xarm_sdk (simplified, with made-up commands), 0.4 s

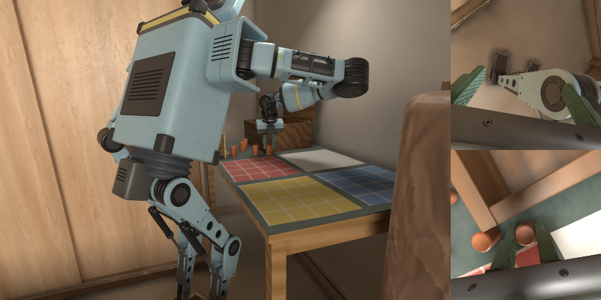R 340 -166 822, 21 18 -96, 64 -77 0, 27. L 93 234 463, 24 -43 -87, 9 -88 46, 110. Base. Camera -558 -711 1073, 72 65 -24, 66 -75 -6
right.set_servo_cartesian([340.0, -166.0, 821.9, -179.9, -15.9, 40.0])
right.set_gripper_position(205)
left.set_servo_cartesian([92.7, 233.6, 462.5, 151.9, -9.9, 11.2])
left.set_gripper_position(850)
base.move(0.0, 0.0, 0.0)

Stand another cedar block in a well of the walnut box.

right.set_servo_cartesian([342.5, -167.3, 854.5, -179.9, -15.9, 40.0])
right.set_gripper_position(128)
left.set_servo_cartesian([92.9, 233.6, 462.6, 151.9, -9.9, 11.2])
base.move(-0.2, 0.0, 0.0)
